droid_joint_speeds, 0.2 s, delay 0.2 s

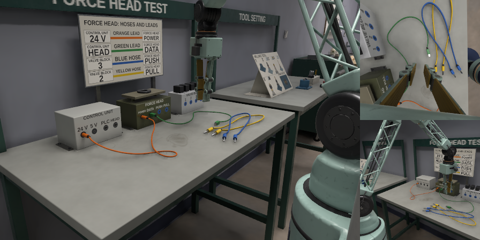R joints 26 25 111 2 45 -100, 641 -289 985, 1 2 -100, -95 31 -1, 30. Torso joints 26. Camera -18 689 1234, 60 -74 -29, -78 -63 0

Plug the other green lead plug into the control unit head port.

[0.15, 0.14, 0.20, -0.04, -0.36, -0.83, 0.83, 0.000]
